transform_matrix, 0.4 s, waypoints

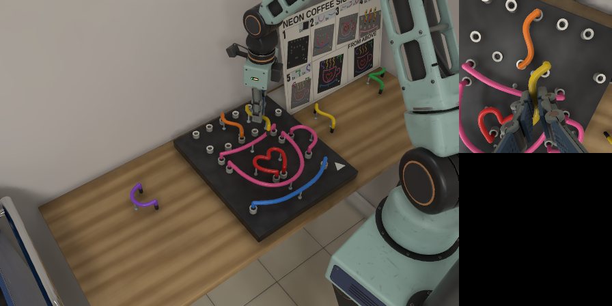R 514 -94 895, -1 -1 -100, 45 -89 0, 9. Base. Camera -51 547 1695, 48 -46 -75, -69 -72 0
matrix: 0.893 0.449 -0.005 0.514 0.449 -0.893 -0.007 -0.094 -0.008 0.004 -1.000 0.895; gripper: 0.009
base: 0.000 0.000 0.000

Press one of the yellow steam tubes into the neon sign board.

matrix: 0.893 0.450 0.000 0.583 0.450 -0.893 -0.005 -0.028 -0.002 0.005 -1.000 0.885; gripper: 0.006
